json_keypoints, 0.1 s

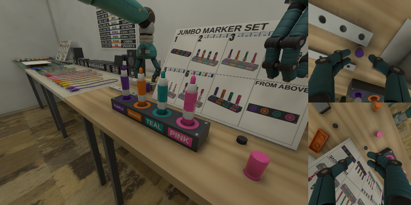R 496 18 168, 0 0 -100, -84 55 0, 35, tips 0 -27 146, 12 26 147, -12 26 147. L 595 453 66, 0 0 -100, 34 -94 0, 42, tips 0 30 145, 12 -29 147, -12 -29 147. Base. Head 40 25. Camera 174 59 206, 70 58 -42, 64 -77 0
{"right": {"points": [495.5, 18.0, 288.4, 519.1, 2.6, 168.5, 472.8, 32.8, 168.3], "thumb": [0.0, -26.6, 145.6], "index": [11.5, 25.6, 146.8], "middle": [-11.5, 26.1, 147.0]}, "left": {"points": [595.7, 453.6, 185.7, 606.1, 424.3, 65.7, 584.9, 482.5, 65.7], "thumb": [0.0, 30.1, 145.1], "index": [11.5, -29.0, 146.6], "middle": [-11.5, -28.9, 146.7]}, "base": [0.0, 0.0, 0.000], "head": [0.697, 0.429]}

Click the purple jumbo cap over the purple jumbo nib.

{"right": {"points": [495.5, 18.0, 288.3, 519.0, 2.7, 168.4, 472.9, 32.7, 168.1], "thumb": [0.0, -26.4, 145.5], "index": [11.5, 25.7, 146.7], "middle": [-11.5, 26.2, 146.9]}, "left": {"points": [595.6, 453.6, 176.7, 606.0, 424.5, 56.7, 585.0, 482.4, 56.7], "thumb": [0.0, 29.7, 144.9], "index": [11.5, -28.7, 146.5], "middle": [-11.5, -29.2, 146.7]}, "head": [0.695, 0.429]}
